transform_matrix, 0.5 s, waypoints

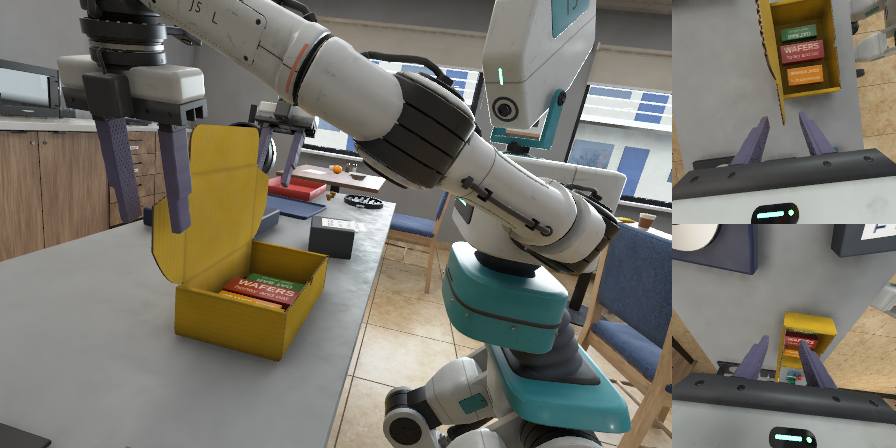R 546 31 196, 1 50 -86, -100 2 0, 56. L 555 391 189, -1 -24 -97, -100 3 0, 56. Base. Camera 286 770 319, 14 -96 -25, -97 -18 14
right matrix: -0.023 -1.000 0.010 0.546 -0.864 0.025 0.503 0.031 -0.503 0.003 -0.864 0.196; gripper: 0.056
left matrix: -0.029 -1.000 -0.007 0.555 -0.970 0.029 -0.240 0.391 0.240 -0.001 -0.971 0.189; gripper: 0.056
base: 0.000 0.000 0.000

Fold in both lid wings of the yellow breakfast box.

right matrix: -0.022 -1.000 0.011 0.547 -0.863 0.024 0.504 0.044 -0.504 0.001 -0.864 0.172
left matrix: -0.029 -1.000 -0.006 0.556 -0.970 0.030 -0.242 0.384 0.242 -0.002 -0.970 0.167
